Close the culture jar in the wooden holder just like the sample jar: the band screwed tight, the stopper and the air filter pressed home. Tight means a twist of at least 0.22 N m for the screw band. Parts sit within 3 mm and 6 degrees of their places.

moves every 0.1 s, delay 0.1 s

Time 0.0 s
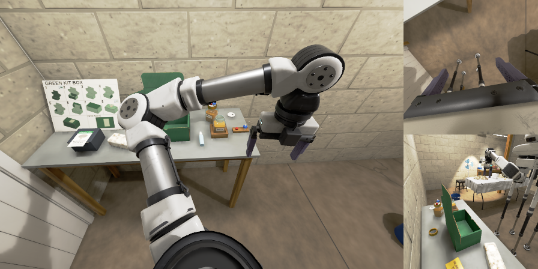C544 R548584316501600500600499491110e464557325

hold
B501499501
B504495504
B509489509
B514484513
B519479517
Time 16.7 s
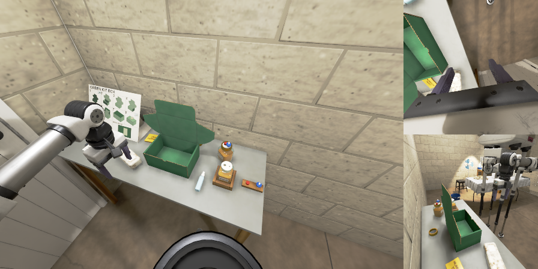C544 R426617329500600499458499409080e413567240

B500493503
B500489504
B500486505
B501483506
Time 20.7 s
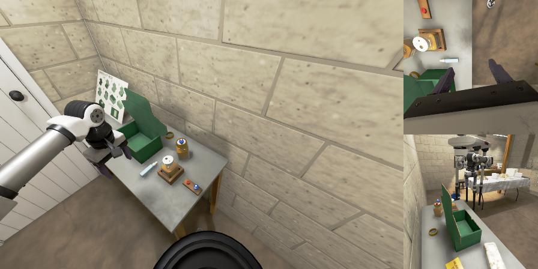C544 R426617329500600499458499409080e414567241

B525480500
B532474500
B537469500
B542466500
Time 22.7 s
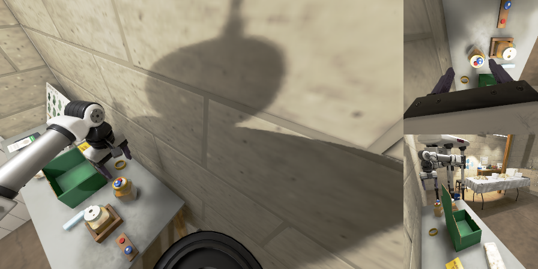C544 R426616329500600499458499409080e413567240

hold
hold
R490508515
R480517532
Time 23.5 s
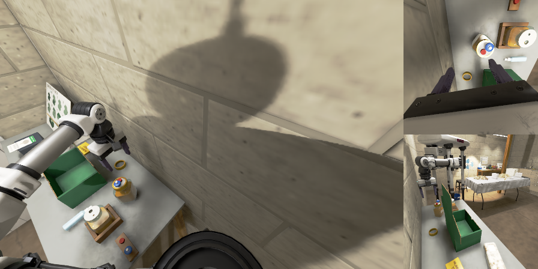C544 R414629346501600499458499409080e412574258

R466540535501500501500
R464541534
R464542532
R466543530
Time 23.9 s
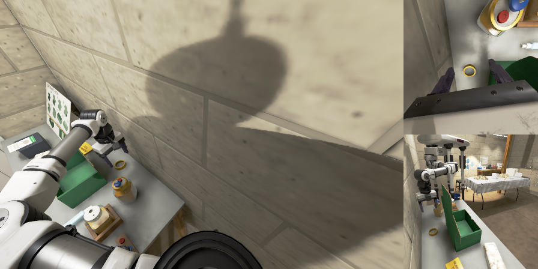C544 R400647361501600499458499409080e416584275

R471542526
R476540520
R483533513
R489524507
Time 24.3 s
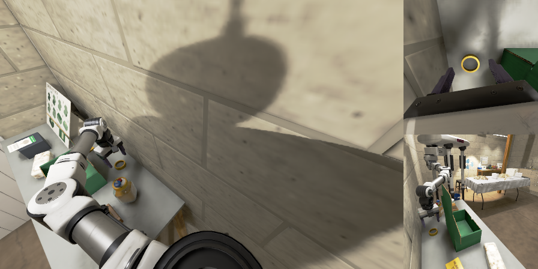C544 R388664371501600499458499409080e423593290

R495512504
R498504501
hold
hold
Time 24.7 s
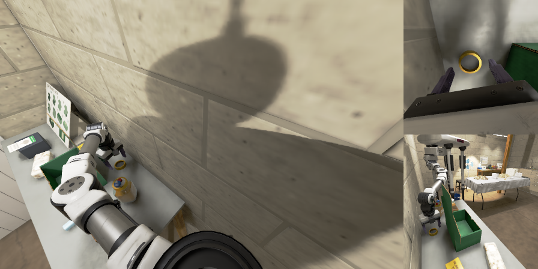C544 R386669372500600499458499409080e425594292

hold
Re500494500
Re500488502
Re500484504
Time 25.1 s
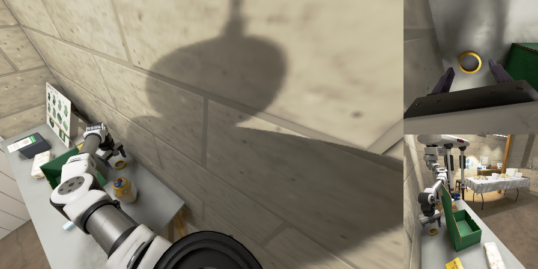C544 R386669372500600500458500409080e425592292

Re501483504
Re501485505
Re502486506
R501500500e503486507
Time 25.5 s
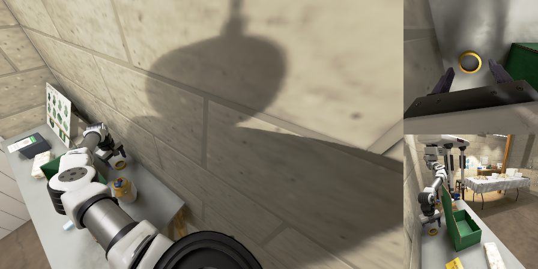C544 R386668372500600499458499409080e425585295

Re503487507
hold
hold
hold
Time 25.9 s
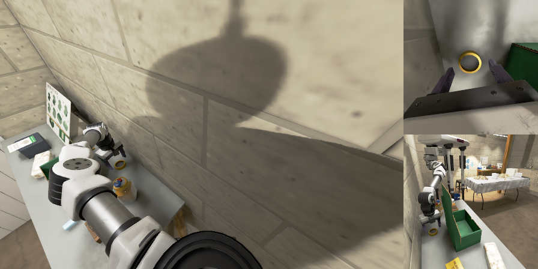C544 R386669372500600499458499409080e426582296

R501506500
R502512501
R501515501
R500514501500500500473
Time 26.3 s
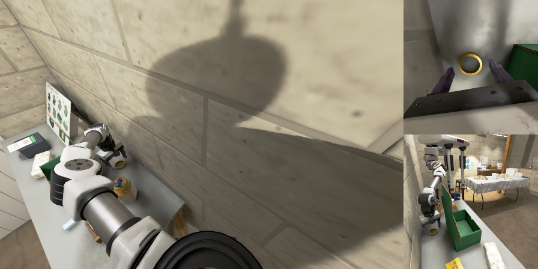C544 R387672373500600500458500409080e427585297

R500509500
R500504500
hold
hold
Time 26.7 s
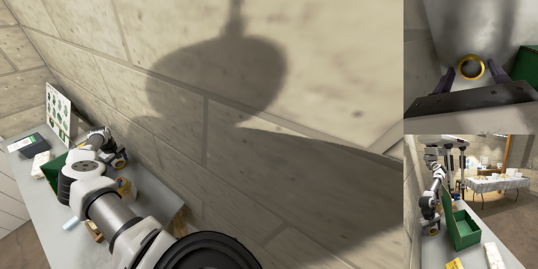C544 R387675373500600500458500409061e427587298

hold
hold
hold
R499489500
R499477500
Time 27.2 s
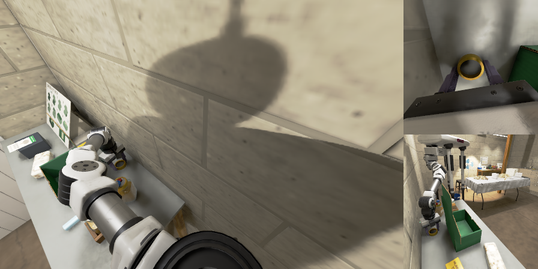C544 R387674373500600500458499409058e427585297

R505468495500498500500
R513463490500496500500
R520459482500492500500
R526458475500488499500
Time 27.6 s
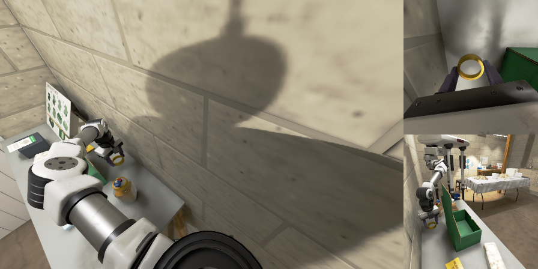C544 R392658369499600500464499407058e422570288

R530458471500486499500
R532459470500485499500e494462461
R534462469499485499500e493475458
R535464469499485499500e492488456
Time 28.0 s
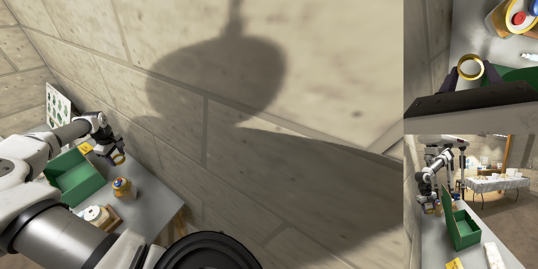C544 R405641356499600500484500401058e419553271

R533467471499488499500e491499459
R529472475500491499500e492505465
R524480480500494499500e496502475
R519489485
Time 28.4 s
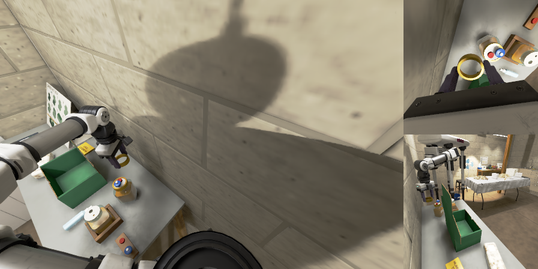C544 R418629345500600500499500400058e416553256

R511495493
R504499498
hold
hold
B496499504
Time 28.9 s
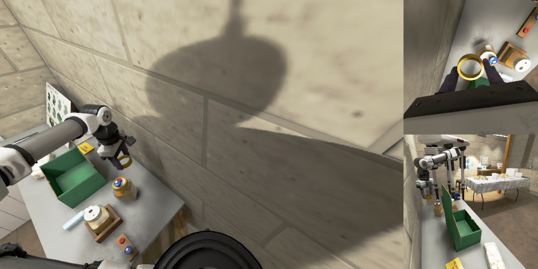C544 R420627343500600500499500400058e417552254

B485495514
B470488529
B458483540
B452481546
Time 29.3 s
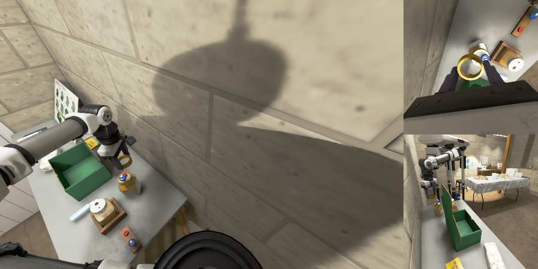C544 R421628342500600499499499400058e416551249

B454481544
B462484537
B475490524
B491497510
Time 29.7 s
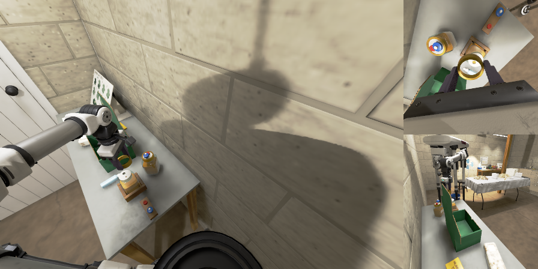C543 R420627343500600500499500400058e416552253

hold
hold
hold
hold
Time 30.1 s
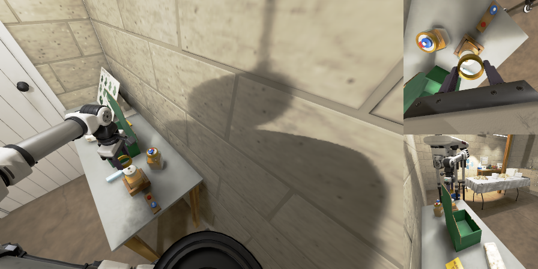C544 R420628342500600500499500400058e417551253

hold
hold
hold
hold
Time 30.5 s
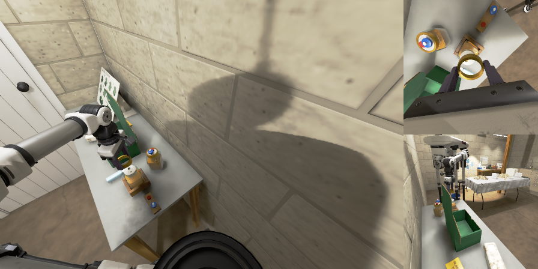C544 R420628343500600500499500400058e417552254

R499501502500487500500e496512500
R497503505500473500500
R497508505500465500500
R498512504500462500500e500502507
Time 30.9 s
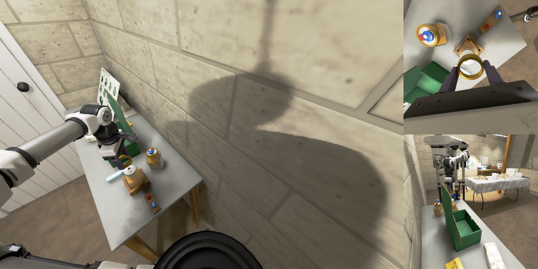C544 R420628344500600500525500403058e416554255

R499514503500461500500
R498515502500461500500
R498513502500464500500
R499512501500468500500
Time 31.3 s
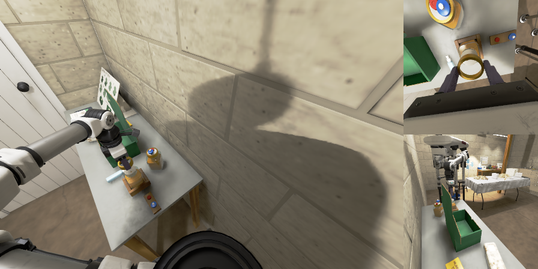C544 R419635345500600500574499433058e416554258

R500512501500476500500
R500512501500484500500
R499508501500491500500
hold
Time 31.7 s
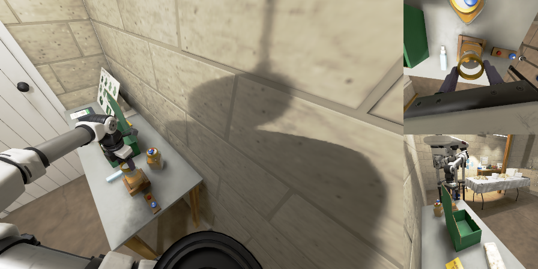C544 R419640345501600500592499460058e416555259

hold
hold
R501506500
R502513499
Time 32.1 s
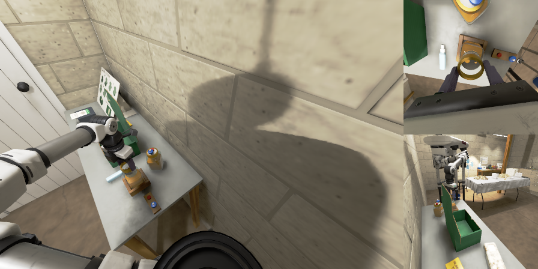C544 R419641346501600500592499461058e416555259

R502516499
R501514500
R500509500
hold
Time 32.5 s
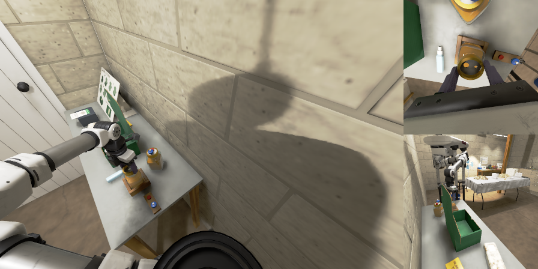C544 R419647345501600500592499461058e415558260

hold
hold
R500500499500522500500
R500500499500545500500
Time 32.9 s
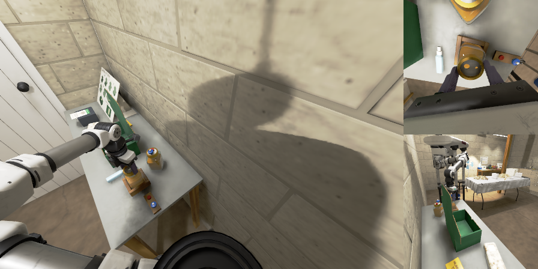C544 R419647345500600500586500450058e415559260

R500500499500554500500
R500501499500554500500
R500501500500554500500
R500500500500554500500e497512497
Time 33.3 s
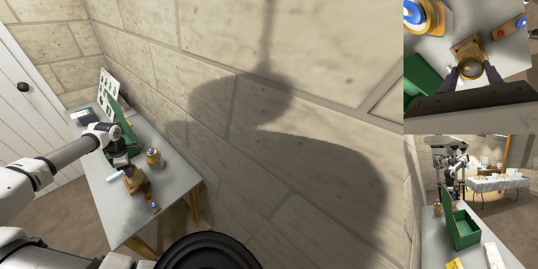C544 R419647345500600500523500403058e414562259

R500501500500554500500
R500501500500554500500
R500501499500554500500
R500501499499554500500
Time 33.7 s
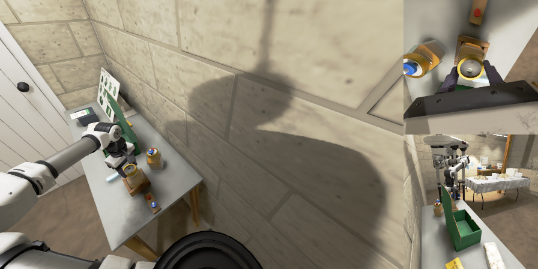C544 R419647345499600500445500416058e413566258

R500501499499554500500
R500501499499554500500
R500501499499554500500
R500501499499554500500
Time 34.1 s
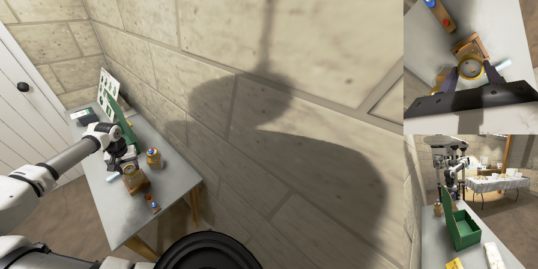C544 R419647346499600500402499483058e413568257

R500501499499554499500
R500501499499554499500
R500501499500554500500
R500501498500554500500
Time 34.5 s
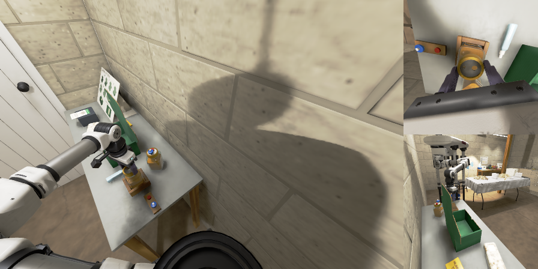C544 R419647346499600501420499560058e413570257

R500502498499555500500
R499502499499555500500e499509499
R499502498499554500500
R500502498499554500500
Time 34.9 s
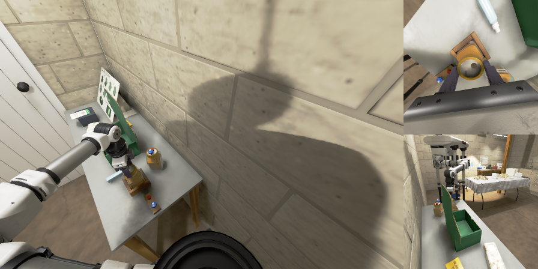C544 R419647346500600502489498599058e412573256

R500501498498554500500
R499501498498554500500
R499501499499554500500
R499501499499554501500
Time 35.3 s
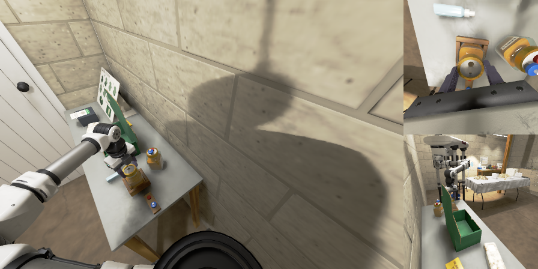C544 R419648345501600501565499576058e412574256

R500501499499554501500
R500501499499551501500
R500500499499537501500
R500500499499521500516
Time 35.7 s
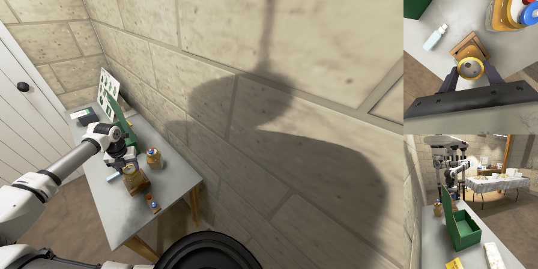C544 R419648345501600500599499516058e412575256

hold
R500500500500499501500
R499500500500491501500
R499500500500483500500
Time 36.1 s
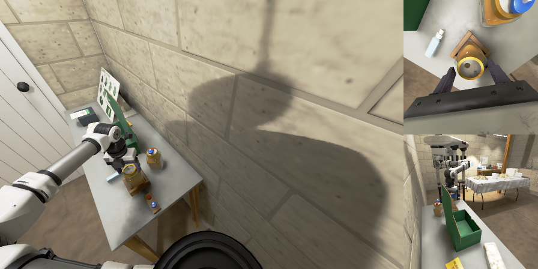C544 R419648345500600500599500514074e412575256

R500499500500468500500
R501499500500454500500
R501500501500448500500
R500500501500447500500e500501501
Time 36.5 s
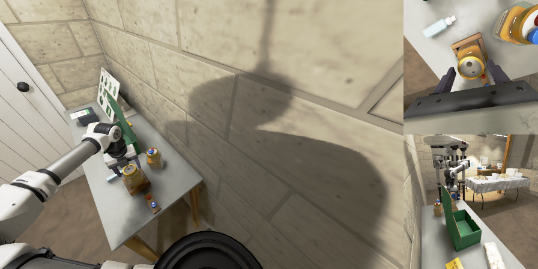C544 R419648345500600500573500569074e412574256

R500500500500447500500
R500500500500447500500
R500500500500447500500
R500500500500447500500
